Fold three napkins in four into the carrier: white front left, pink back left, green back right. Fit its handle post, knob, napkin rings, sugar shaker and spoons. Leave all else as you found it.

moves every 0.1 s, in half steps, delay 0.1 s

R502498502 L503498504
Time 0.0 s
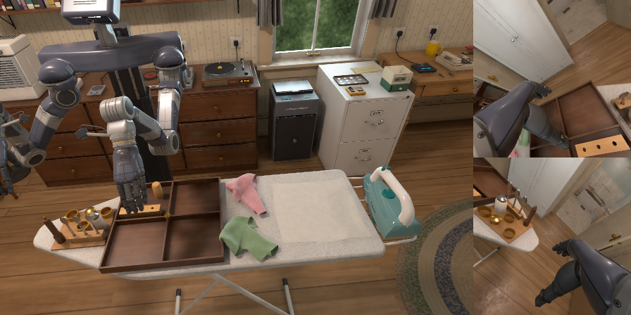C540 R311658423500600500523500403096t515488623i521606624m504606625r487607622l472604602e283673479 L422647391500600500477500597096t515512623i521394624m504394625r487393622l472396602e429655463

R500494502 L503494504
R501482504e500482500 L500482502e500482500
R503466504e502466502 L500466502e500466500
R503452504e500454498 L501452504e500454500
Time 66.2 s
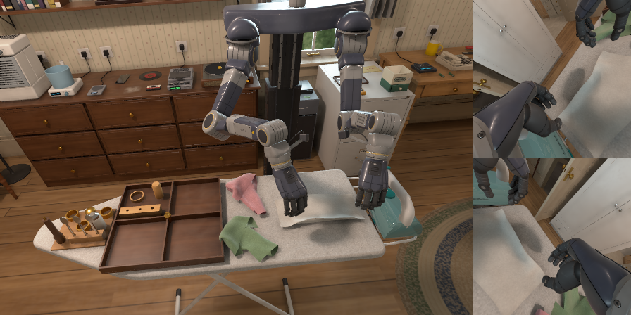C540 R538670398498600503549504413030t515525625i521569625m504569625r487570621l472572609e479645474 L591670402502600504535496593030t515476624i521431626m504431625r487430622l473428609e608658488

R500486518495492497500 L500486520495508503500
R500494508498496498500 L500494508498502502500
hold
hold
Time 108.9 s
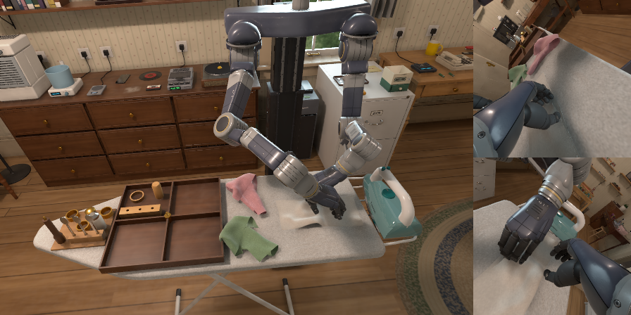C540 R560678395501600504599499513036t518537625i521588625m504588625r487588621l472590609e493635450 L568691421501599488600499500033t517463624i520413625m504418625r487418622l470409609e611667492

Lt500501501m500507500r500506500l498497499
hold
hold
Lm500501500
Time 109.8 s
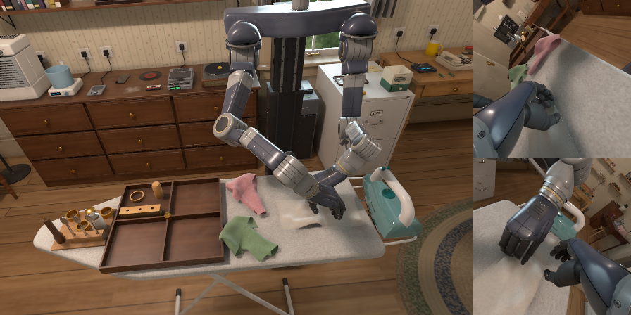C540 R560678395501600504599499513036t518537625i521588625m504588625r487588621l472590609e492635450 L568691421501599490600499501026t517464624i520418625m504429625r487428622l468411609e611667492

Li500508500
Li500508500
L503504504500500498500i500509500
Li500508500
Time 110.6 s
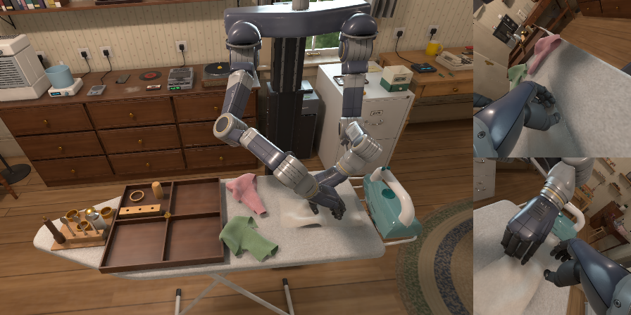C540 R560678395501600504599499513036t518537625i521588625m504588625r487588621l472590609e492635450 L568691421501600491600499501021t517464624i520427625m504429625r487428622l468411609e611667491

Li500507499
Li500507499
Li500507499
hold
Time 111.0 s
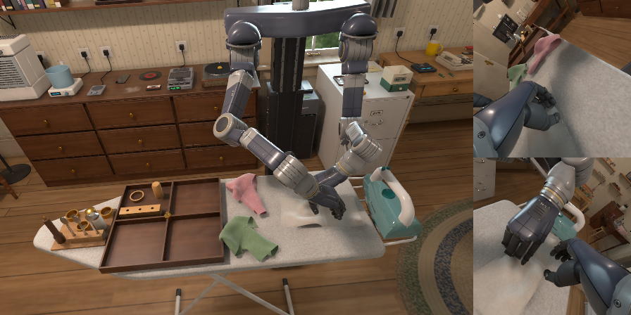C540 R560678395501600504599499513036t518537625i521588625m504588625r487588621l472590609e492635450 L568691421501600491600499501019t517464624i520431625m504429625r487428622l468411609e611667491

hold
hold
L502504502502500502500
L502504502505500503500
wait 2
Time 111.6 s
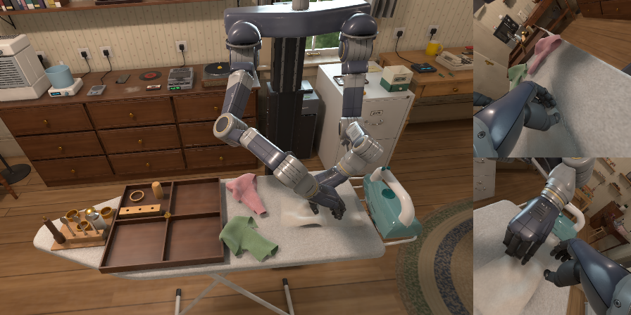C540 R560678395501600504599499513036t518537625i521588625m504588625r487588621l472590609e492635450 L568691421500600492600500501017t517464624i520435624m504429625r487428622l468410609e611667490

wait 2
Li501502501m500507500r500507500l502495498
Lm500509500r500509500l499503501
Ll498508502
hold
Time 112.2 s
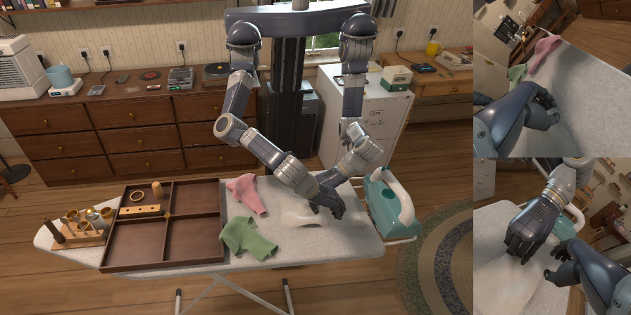C540 R560678395501600504599499513036t518537625i521588625m504588625r487588621l472590609e492635450 L568691421500600493600500501014t517464624i520436625m504434625r487433622l469409609e611667490

Ll500507502
Ll502506501
hold
Ll501502500
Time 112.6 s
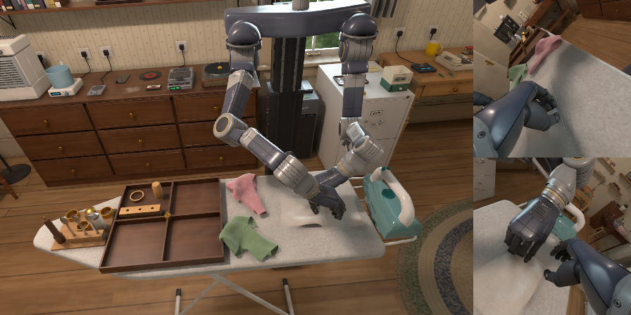C540 R560678395501600504599499513036t518537625i521588625m504588625r487588621l472590609e492635450 L568691421500600493600500501012t517464624i521437625m504438625r487437622l467420612e611667490

Ll501502500
Ll501502500
Ll501503500
Ll501503500
Li501507500m500507500r500507500l501496499
Li500512496m500513494r501513495l501513500
Li500513495m501513493r501513494
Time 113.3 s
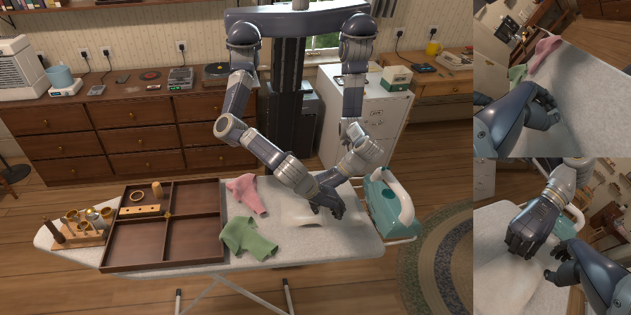C540 R560678395501600504599499513036t518537625i521588625m504588625r487588621l472590609e492635450 L568691421500600492600500501009t517464624i521439626m504441625r487440622l470424612e611667490

Li499513495m501510494r501511494
Li500508497l503508499
hold
Ll502504499
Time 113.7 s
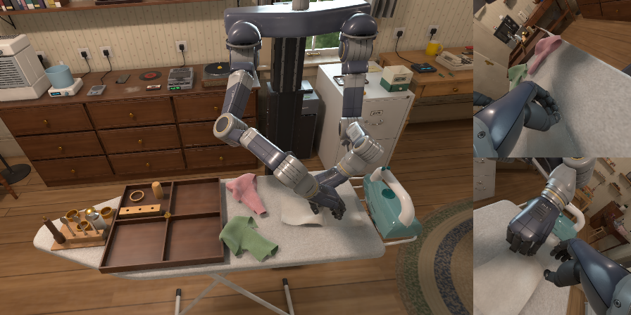C540 R560678395501600504599499513036t518537625i521588625m504588625r487588621l472590609e492635450 L568691421500600493600500501000t516464624i521450622m505452619r488453615l471440612e611667490

Li499505498l501502499
Ll501502499
Ll501502499
Ll501502499
Ll501502498
Ll501502498
L503502504t499504500i500486504m499484507r499486506l500493500
L503496504t498513500i500476504m499476507r499481506l498483501
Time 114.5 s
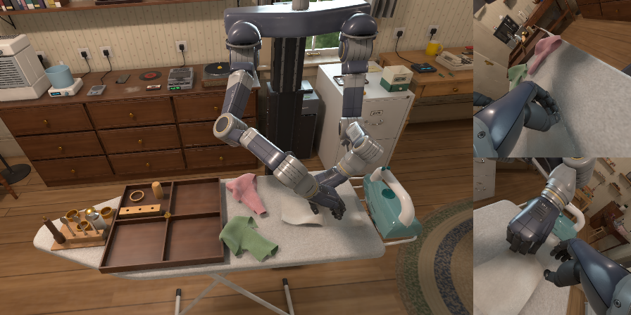C540 R560678395501600504599499513036t518537625i521588625m504588625r487588621l472590609e492635450 L568691421500600493600500501000t516465624i521450622m505452619r488454615l474446608e611667490

L503490504t498515499i500473503m499476505r500483505
L501490504t499512500i500489501m500490501r500489502
Lt500503500i501500500m500499500r500493501l500496500
Lt501498501i500505500
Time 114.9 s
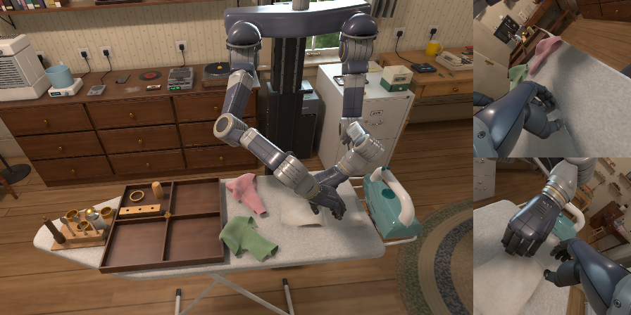C540 R560678395501600504599499513036t518537625i521588625m504588625r487588621l472590609e492635450 L569690421500600493600500501036t514479624i521426626m504428626r488434621l472429609e611666490

hold
L498498502t500502500i500497499m500496499r500494500l500495500
L499492504494500499500t500512500i500488500m500488500r500488500l500488500
L498484509487498498500t500516500i500484500m500484500r500484500l501486500
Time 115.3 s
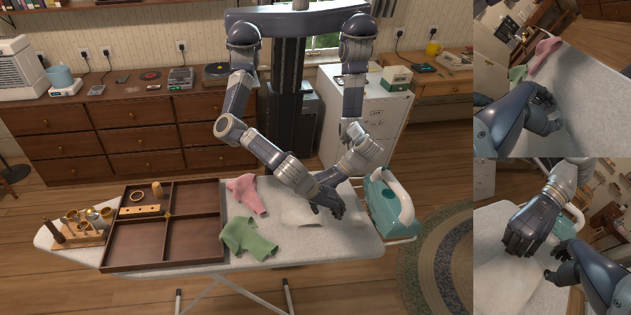C540 R560678395501600504599499513036t518537625i521588625m504588625r487588621l472590609e492635450 L568690421500600492600500501035t515478625i521428625m504428625r487428622l472426609e611666490

L497476517482496500500m500488500
L494472524475496499500
L493476528473494499500l500497500
L492480532473494499500
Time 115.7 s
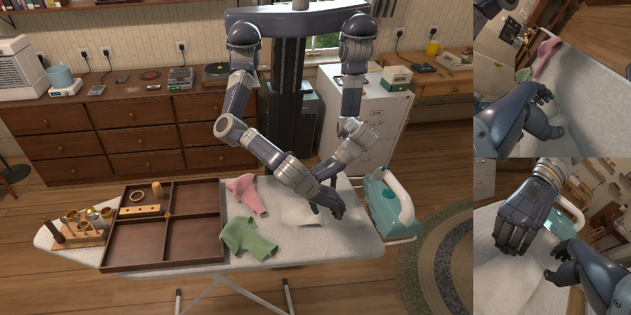C540 R560678395501600504599499513036t518537625i521588625m504588625r487588621l472590609e492635450 L567685424502597477600499504063t515492625i521414626m504414625r487414622l473413609e611669497

L494486530478494500500
L494492524484496501500
L497496515
hold
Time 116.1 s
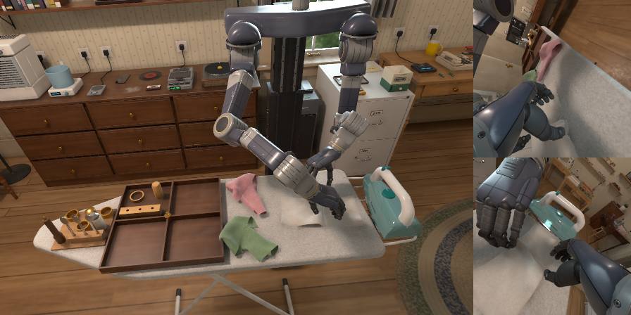C540 R560678395501600504599499513036t518537625i521588625m504588625r487588621l472590609e492635450 L566682429503593463600500508064t515493625i521414625m504414625r487414622l473411609e611672508

hold
hold
R501504504 L500498502
R501510506
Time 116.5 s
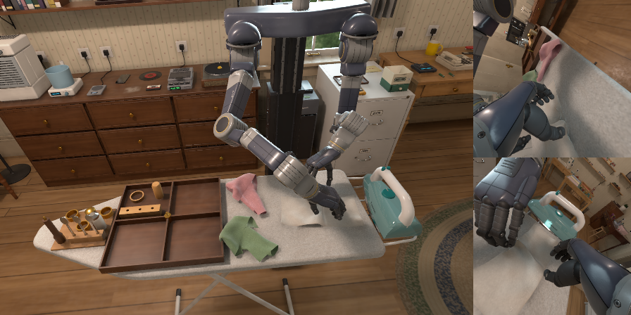C540 R560678395501600504599499513036t518537625i521588625m504588625r487588621l472590609e492635450 L566682429503593463600500508064t515493625i521414625m504414625r487414622l473411609e611673509

R502518508498498500500
R502522508
R499524506498498500500
R499524506
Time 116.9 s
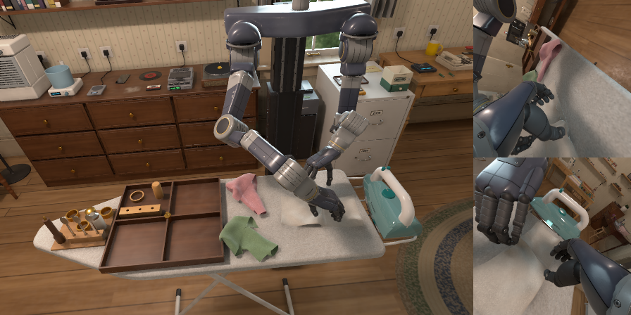C540 R560682396501600503599499514036t518537625i521588625m504588625r487588621l472590609e493637451 L566682429503593463600500508064t515493625i521414625m504414625r487414622l473411609e611672509

R501524504498500500500
R500524500
R500524498
R502522498
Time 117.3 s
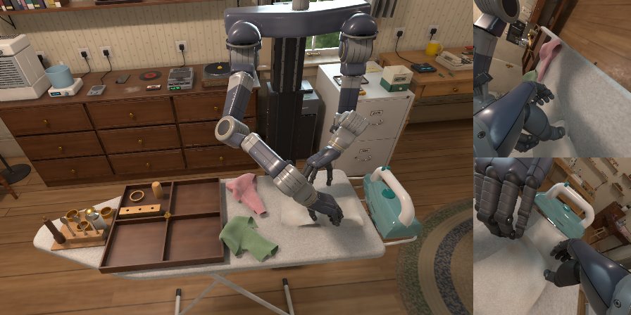C540 R560688396500600502599499514036t518537625i521588625m504588625r487588621l472590609e493639452 L566682429503593463600500508064t515493625i521414625m504414625r487414622l473411609e611672509

R502516498
R500512500
hold
R500504502
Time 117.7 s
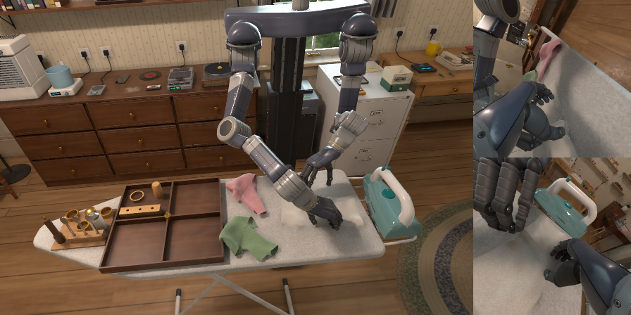C540 R560691395501600502599499514036t518537625i521588625m504588625r487588621l472590609e495640452 L566682429503593463600500508064t515493625i521414625m504414625r487414622l473411609e611672509

R500504502500498500500
hold
hold
Ri500493500m500493500r500493500l498503499
Ri500491500l495502499
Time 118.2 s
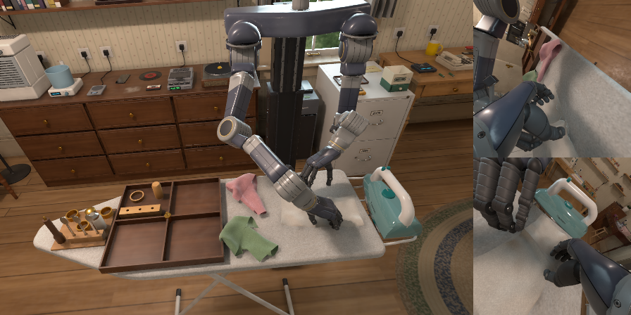C540 R560691395501600502599499515036t518537625i521588625m504588625r487588621l472590609e495639452 L566682429503593463600500508064t515493625i521414625m504414625r487414622l473411609e611672509

Rm500493500r500493500
Ri500493500m500494500r500494500
Ri500494500m500494500r500494501
Ri500494500m500494500r500494500l499503499
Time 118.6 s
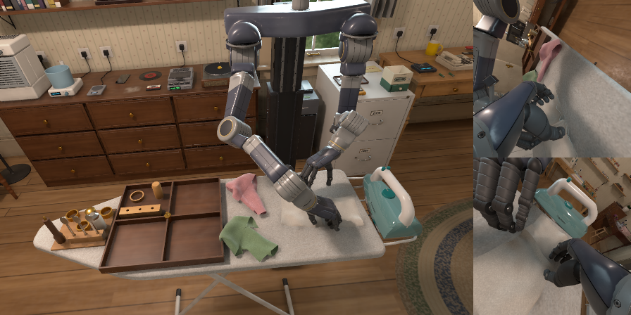C540 R560691395501600502599499515028t518537625i521579625m504580626r487580621l469589610e495639452 L566682429503593463600500508064t515493625i521414625m504414625r487414622l473411609e611672509

Ri500495500m500494500r500494500
Rm500495500
Rt499499500l499503499
hold
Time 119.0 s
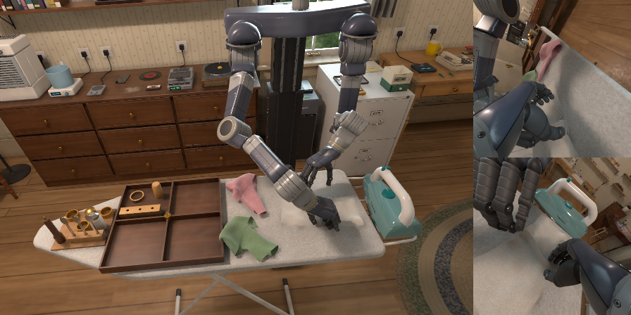C540 R560691395501600502599499515021t518537625i521572625m504573626r487573621l468590609e495639452 L566682429503593463600500508064t515493625i521414625m504414625r487414622l473411609e611672509

hold
Rl501500500
Ri501496501m500496501r499496501l501502499
Rm500494499r499494499l499492502
Ri501495500m500493499r499493499
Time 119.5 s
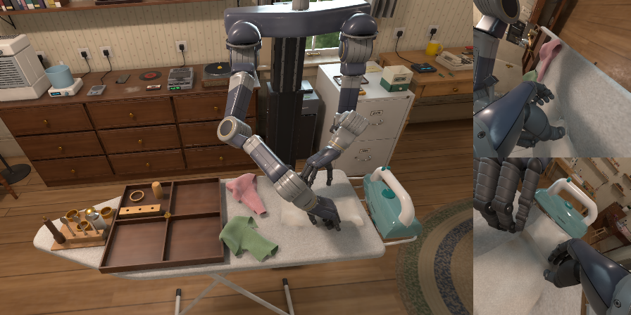C540 R561691395501600502599499515020t518536624i522571626m504572626r487572622l468592609e495639452 L566682429503593463600500508064t515493625i521414625m504414625r487414622l473411609e611672509

Ri500493499m500493498r500493498l499492502
Ri500493499m500493499r501494499l500492502
Ri499494499m500493498r501494499l500492501
Ri499494498m500494498r501495499l499493501
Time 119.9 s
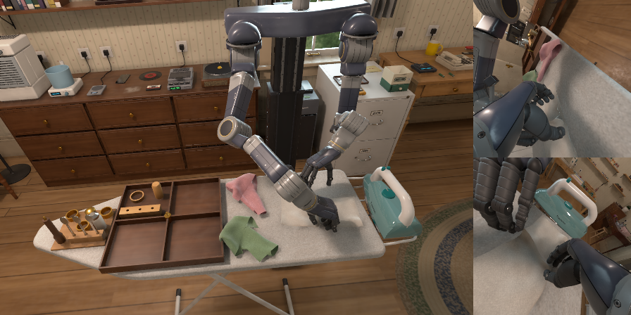C540 R561691395501600502599499515013t518537624i522564626m504565625r486563620l468578612e495639452 L566682429503593463600500508064t515493625i521414625m504414625r487414622l473411609e611672509

Ri499493498m500493498r501494499l500492500
Rm500494499r501494499l501493500
Ri500495499m500494498r501494499l501496500
Ri500495499m501494498r500494498l502496500
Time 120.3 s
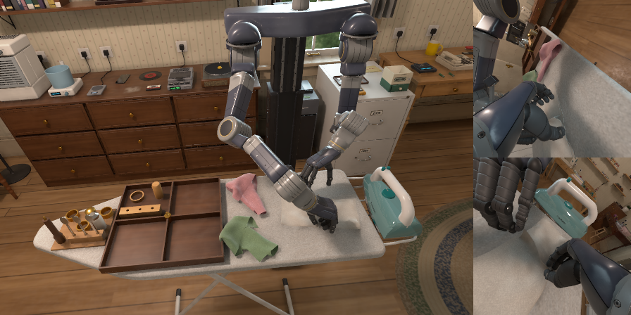C540 R561691395501600502599499515005t518537624i521556624m504558623r488556619l468568613e495639452 L566682429503593463600500508064t515493625i521414625m504414625r487414622l473411609e611672509

Ri500495499m501494498r500494498
Ri499495498m501494498l501498500
Ri499494498m500495498
hold
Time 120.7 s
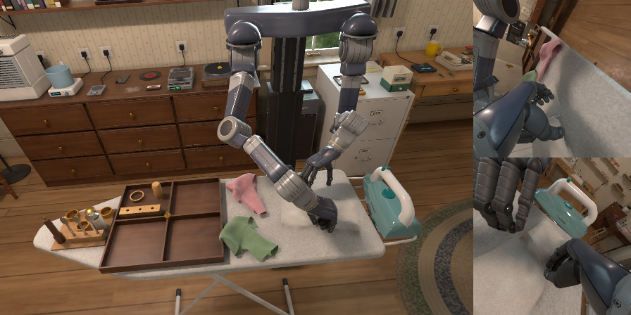C540 R561691395501600502599499515001t518537624i521552623m505552622r488549617l470564613e495639452 L566682429503593463600500508064t515493625i521414625m504414625r487414622l473411609e611672509

hold
hold
Rt497506500i500507503m500503505r499504505l502487497
Rl503484496
Rm500501503r500502504
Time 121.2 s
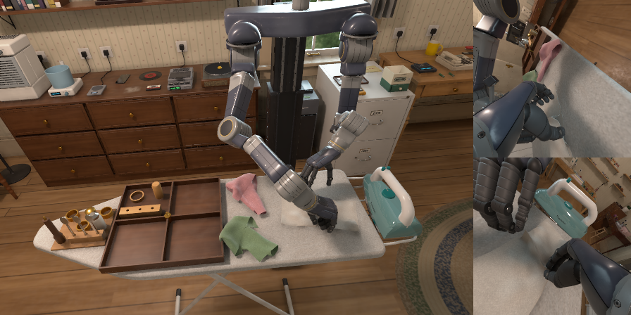C540 R561691395501600502599499515000t517537625i521553624m504552624r487550620l470558612e495639452 L566682429503593463600500508064t515493625i521414625m504414625r487414622l473411609e611672509

Rt498508500m500496501r500496501
Rt499508499
Rt499506498i500499500m499500500r500498500l500502500
Rt500515495i500492498m500496498r500498500l500500501
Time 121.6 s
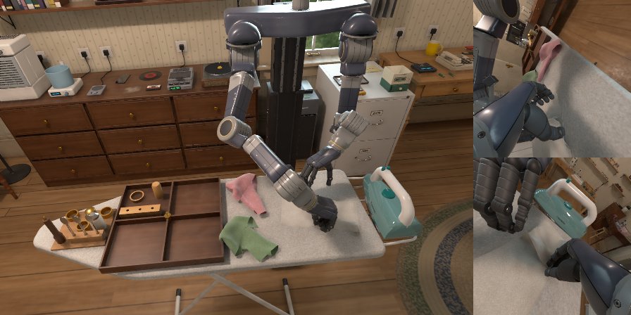C540 R561691395501600502599499515000t516541626i521557625m504551626r487548622l472549609e495639452 L566682429503593463600500508064t515493625i521414625m504414625r487414622l473411609e611672509

Rt501521492i500488497m500494497
Rt502526490i499487496m501493497l500499500
Rm501493497
hold
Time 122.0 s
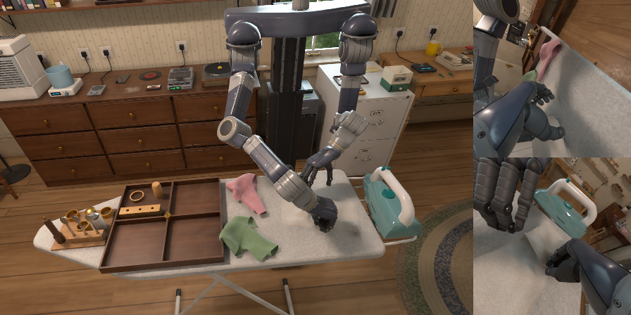C540 R561691395501600502599499515000t516542625i521555626m504551625r487547622l472549609e495639452 L566682429503593463600500508064t515493625i521414625m504414625r487414622l473411609e611672509

hold
R499494504i500487495
R501482506
R503474505
R503470505
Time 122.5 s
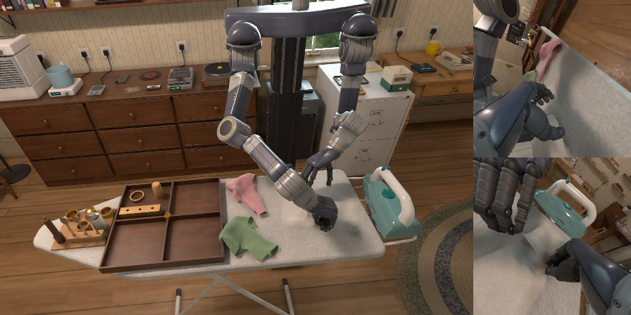C540 R561689395501600502599499515000t516543625i521556626m504550625r487547622l472549609e495639452 L566682429503593463600500508064t515493625i521414625m504414625r487414622l473411609e611673509

R503470505
R503472504
R502482502
hold
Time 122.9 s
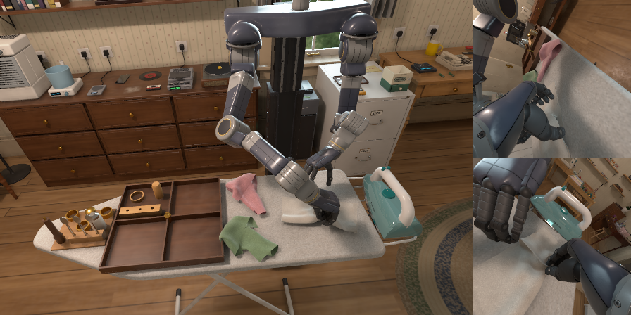C540 R561683396501600502599499515000t516543625i522556626m504550625r487547622l472549609e494638451 L566682429503593463600500508064t515493625i521414625m504414625r487414622l473411609e611672509

R501498504
hold
hold
hold
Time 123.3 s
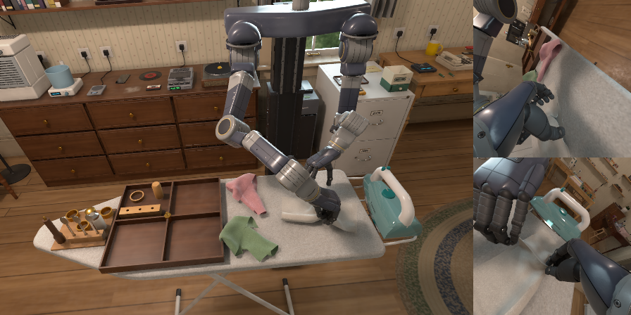C540 R562683396501600502599499515000t516543625i522556626m504550625r487547622l472549609e494638451 L566682429503593463600500508064t515493625i521414625m504414625r487414622l473411609e611672509

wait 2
R503494504
R505486505e497490495
R509478506
R511474506
R511472506
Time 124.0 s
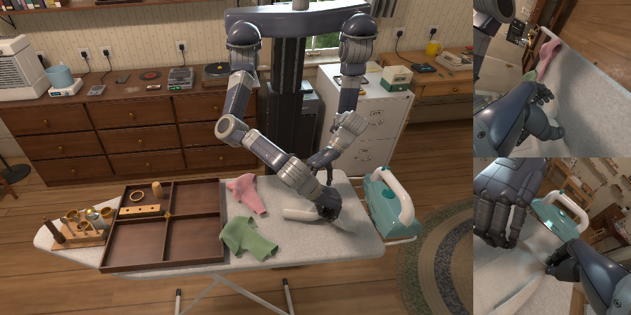C540 R563680397501600502599499515000t516543625i522556626m504550625r487547622l472549609e493636450 L566682429503593463600500508064t515493625i521414625m504414625r487414622l473411609e611673509

R509470506
R510470508502502500500
R510470508504504501500
R509470506504504501500
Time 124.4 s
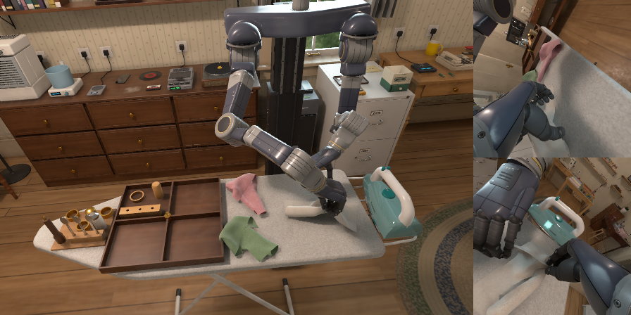C540 R565674398501600503599499514000t516543625i522556626m504550625r487547622l472549609e494635449 L566682429503593463600500508064t515493625i521414625m504414625r487414622l473411609e611673509

R507472507504504501500
R507476507504502501500
R505482505
R501490504502502500500
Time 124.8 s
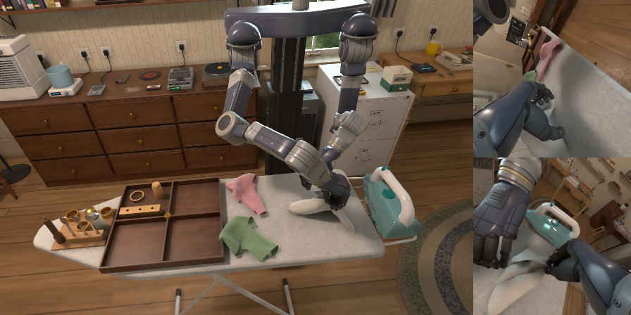C540 R567668399500600506599500512000t517544625i522556626m504550625r487547622l472549609e495632448 L566682429503593463600500508064t515493625i521414625m504414625r487414622l473411609e611673509

hold
R500500502500500500500
hold
hold
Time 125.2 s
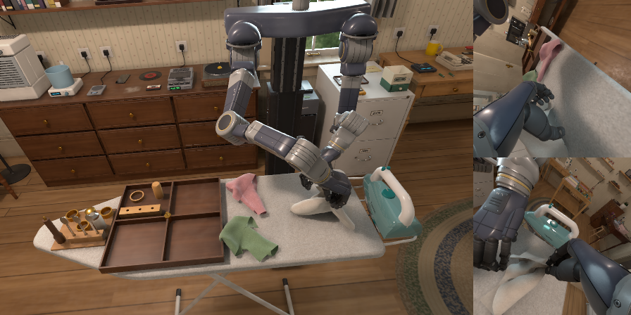C540 R567667399500600507599499511000t517544625i522556626m504550625r487547622l472549609e495632448 L566682429503593463600500508064t515493625i521414625m504414625r487414622l473411609e611673509

hold
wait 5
L504494497496502499500
L504490491493504497500
L507490484491508496500
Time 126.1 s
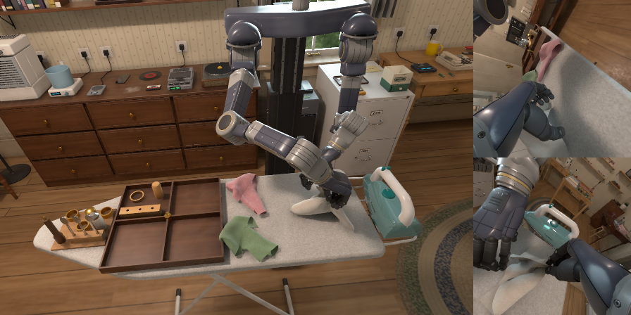C540 R567667399500600507599500511000t517544625i522556626m504550625r487547622l472549609e495632448 L566681429503592462600500507064t515493625i521414625m504414625r487414622l473411609e611673508

L508490480489510494500
L507492476489508496500
L507498474491506498500
L507506474
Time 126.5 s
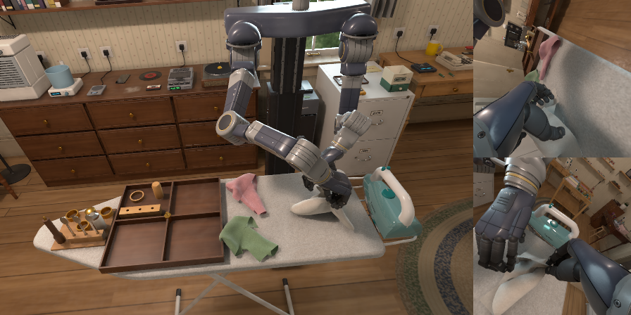C540 R567667399500600507599500511000t517544625i522556626m504550625r487547622l472549609e495632448 L568679424503589455600497501064t515493625i521414625m504414625r487414622l473411609e612672505

L503510475498500498500
L502512477
L502514479
L503520483
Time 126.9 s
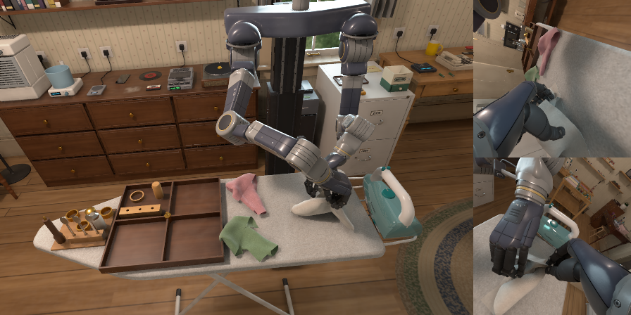C540 R567667399500600507599500511000t517544625i522556626m504550625r487547622l472549609e495632448 L569681418504588453600496500064t515493625i521414625m504414625r487414622l473411609e612671502

L502522487
L500520492
L501514494
L502508498
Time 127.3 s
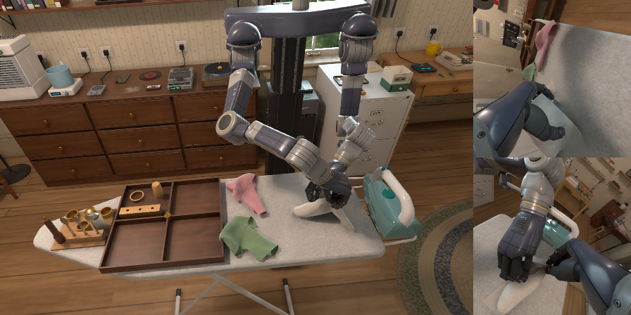C540 R567667399500600507599500511000t517544625i522556626m504550625r487547622l472549609e495632448 L569686414504588453600496500064t515493625i521414625m504414625r487414622l473411609e612671501

hold
hold
hold
hold
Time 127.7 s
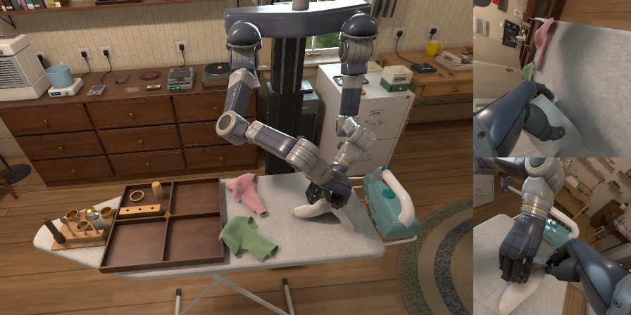C540 R567667399500600507599500511000t517544625i522556626m504550625r487547622l472549609e495632448 L569687414504588453600496500064t515493625i521414625m504414625r487414622l473411609e612671501

hold
hold
hold
Lt500496500i500505500m500505500r500505500l500503500
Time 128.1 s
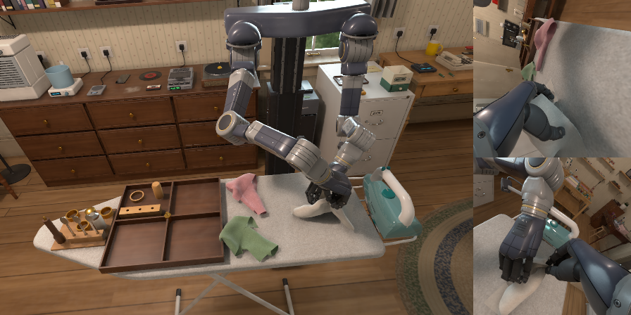C540 R567667399500600507599500511000t517544625i522556626m504550625r487547622l472549609e495632448 L569687414504588453600496500064t515493625i521414625m504414625r487414622l473411609e612671501

Lt500489500i500512500m500512500r500512500l500510500
Lt500489500m500512500r500512500l499510500
Lt500489500i500512500m500512500r500512500l499509499
Lt500491500i500506500m500505500r500506500l500508500
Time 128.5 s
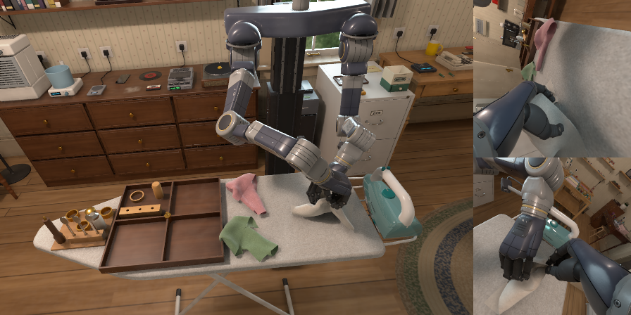C540 R567667399500600507599500511000t517544625i522556626m504550625r487547622l472549609e495632448 L569687414504588453600496500046t515485625i521424626m504424625r487424622l473420610e612671501

Lt500497500i500505500m500504500r500504500l500504500
Lt500496500l500503500
Lt500497499i500504499m500503499r500507500l500508500
Lt501492498i500506499m500504499
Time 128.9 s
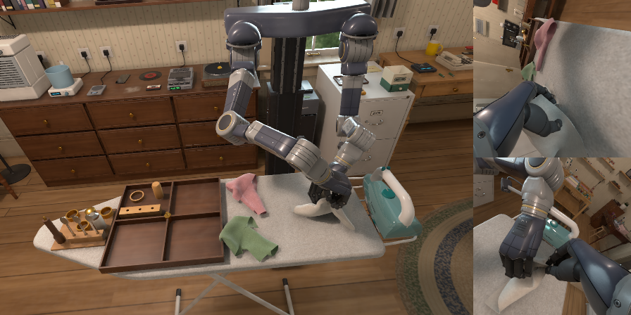C540 R567667399500600507599500511000t517544625i522556626m504550625r487547622l472549609e495632448 L569687414504588453600496500033t515478625i521431626m504430625r487430622l472427609e612671501

Lt501492498r500506500l500507500
Lt500497499i500502500
Lt500501500r500502500l500502500
Lr500502500l500502500
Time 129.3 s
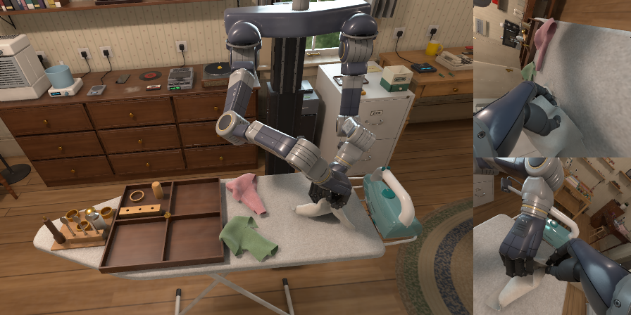C540 R567667399500600507599500511000t517544625i522556626m504550625r487547622l472549609e495632448 L569687414504588453600496500021t516471623i521436625m504434624r487437622l472435609e612671501

Lt500503501m500500501
hold
Ll500501500
L500502502m500501500r500501500
L500506500
L500506498l500501500
